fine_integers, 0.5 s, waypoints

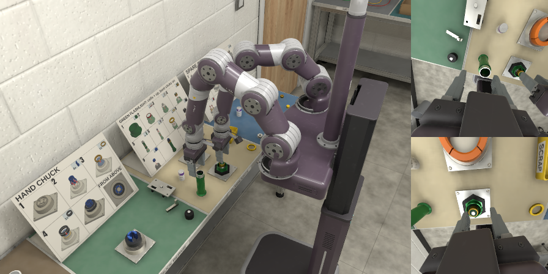R 371 -6 82, -1 -1 -100, 0 -100 1, 48. L 387 185 168, 0 0 -100, 0 -100 0, 60. Base. Camera -197 1077 1221, 39 -66 -64, -88 -48 -5
37110,-600,8155,31358,-1,-160,4796,38695,18457,16815,31388,2,-35,5967,0,0,0

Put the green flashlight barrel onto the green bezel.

42367,-20345,10094,31379,-8,-187,4796,38678,17215,15251,31400,7,-98,5967,11,18,4
